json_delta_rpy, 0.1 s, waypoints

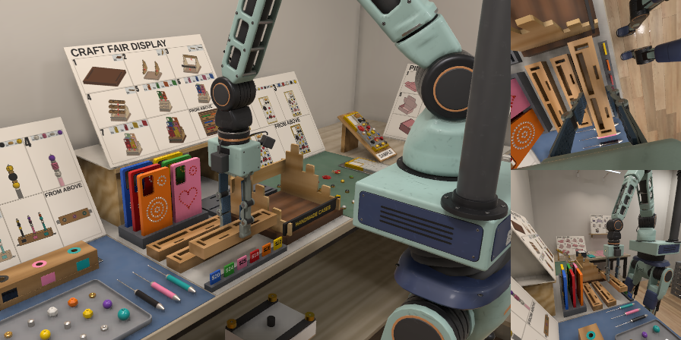R 397 142 89, 0 0 -100, -100 0 0, 44. Base. Camera -320 854 575, 64 -69 -34, -73 -68 0

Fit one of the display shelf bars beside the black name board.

{"arm": {"position": {"x": -6.0, "y": -16.5, "z": 34.3}, "rotation": {"roll": -0.2, "pitch": 0.1, "yaw": 0.6}, "grip": 0.25}, "base": {"forward": 0.1, "left": -0.4, "turn_left": 0.0}}
